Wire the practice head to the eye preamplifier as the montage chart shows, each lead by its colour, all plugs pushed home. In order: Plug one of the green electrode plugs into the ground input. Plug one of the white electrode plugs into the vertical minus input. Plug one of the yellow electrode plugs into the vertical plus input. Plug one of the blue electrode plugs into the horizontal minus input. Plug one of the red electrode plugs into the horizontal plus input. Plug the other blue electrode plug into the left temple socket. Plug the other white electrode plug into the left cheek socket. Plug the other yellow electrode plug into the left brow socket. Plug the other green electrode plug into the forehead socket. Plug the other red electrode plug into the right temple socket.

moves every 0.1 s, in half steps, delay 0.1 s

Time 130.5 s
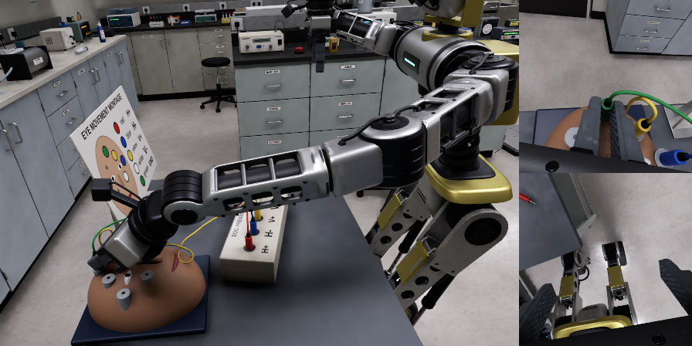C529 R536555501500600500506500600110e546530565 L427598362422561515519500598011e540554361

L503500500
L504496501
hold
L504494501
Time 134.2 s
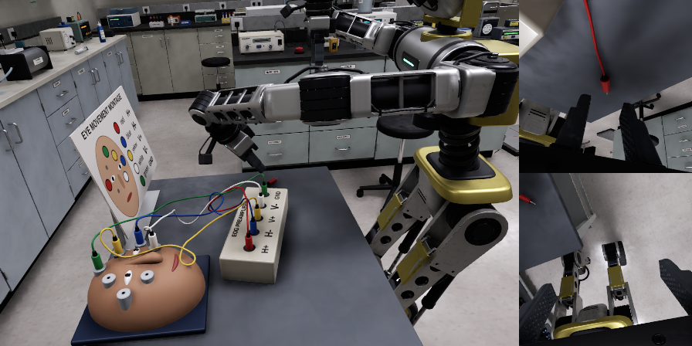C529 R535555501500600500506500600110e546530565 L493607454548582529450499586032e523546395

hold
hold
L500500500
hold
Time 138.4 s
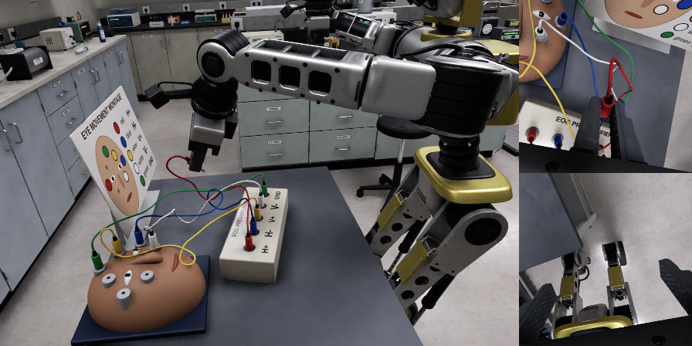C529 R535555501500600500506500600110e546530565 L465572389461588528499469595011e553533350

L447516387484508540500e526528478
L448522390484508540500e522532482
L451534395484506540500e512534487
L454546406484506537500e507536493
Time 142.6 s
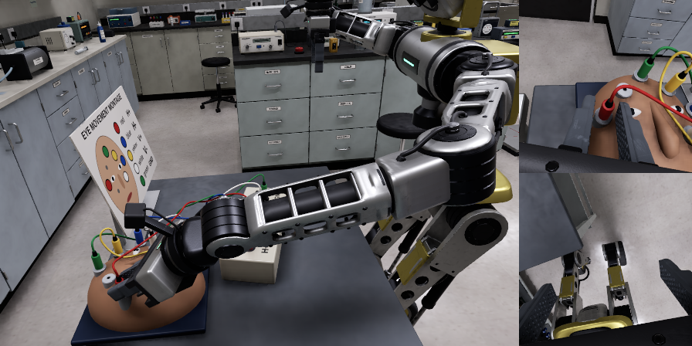C529 R535555500500600500506500600110e546530565 L441599348420558516519500598023e555552347

L513486498
L523468497
L534452493
L544440497
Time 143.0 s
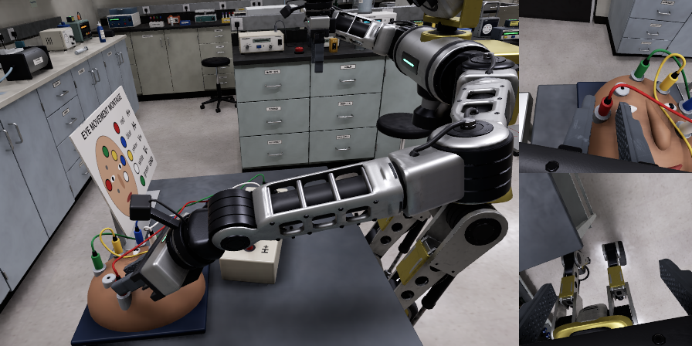C529 R535555501500600500506500600110e546530565 L445592347420558515519500598023e560549344

L557428513498500493500
L569424535498500484500
L570434566498500479500
L565448592496500475500
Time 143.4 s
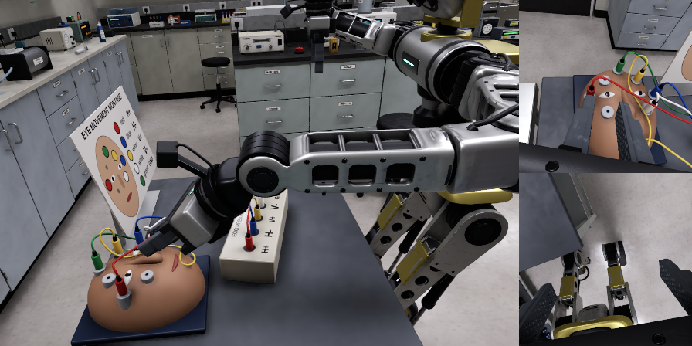C529 R535555501500600500506500600110e546530565 L459577354425565515519500598023e572544339

L561458607495500473500
L561464616494500472540e483470509
L561466619495502470540
L561464616496502472540
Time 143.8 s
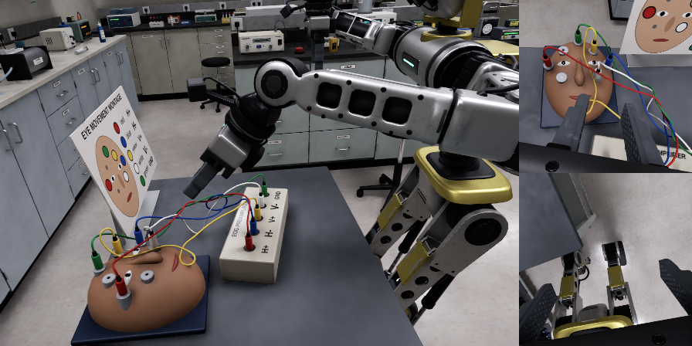C529 R535555501500600500506500600110e546530565 L472569378439578511519500598063e570538340

L561466616496500472540
L560464617494500472535
L557464614494502472500e443444545
L552466605496502475500
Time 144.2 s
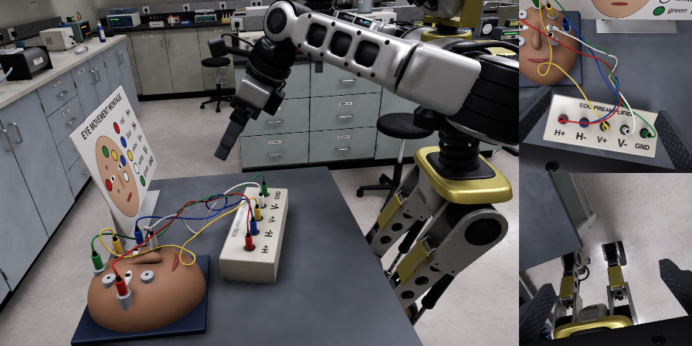C529 R535555501500600500506500600110e546530565 L485561402455589508519501598110e559529347

L545472587498500479500
L533480567497500483500
L517488538
L506496514
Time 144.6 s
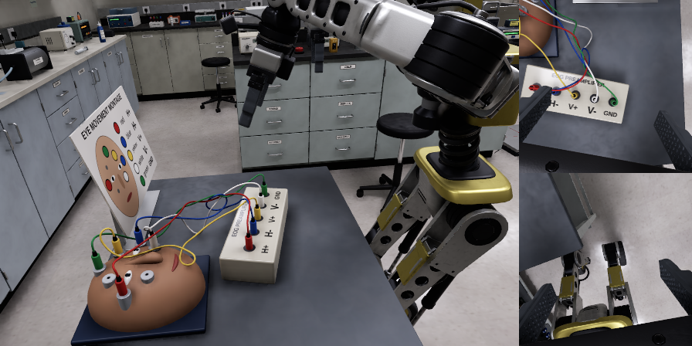C529 R535555501500600500506500600110e546530565 L492556416466594506519501598110e552522354

L503500500501502499500
hold
hold
hold
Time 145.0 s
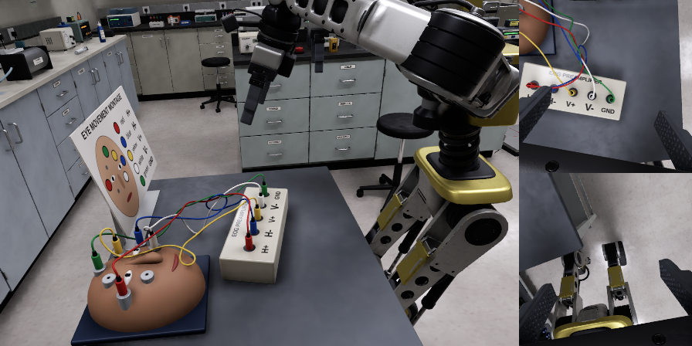C529 R535555500500600500506500600110e546530565 L492556416466594507519500598110e551522355

hold
hold
hold
hold
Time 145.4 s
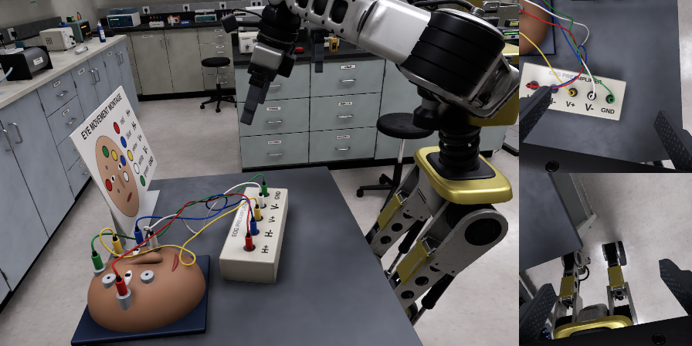C529 R535555501500600500506500600110e546530565 L492556416467594507519500598110e551522355

hold
hold
hold
hold
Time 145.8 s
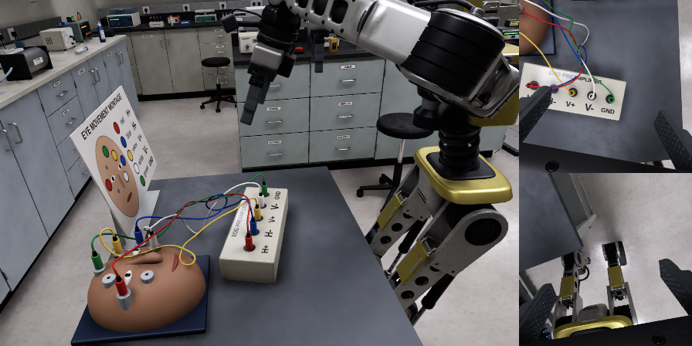C529 R535555501500600500506500600110e546530565 L492556416467594507519500598110e551522355

done
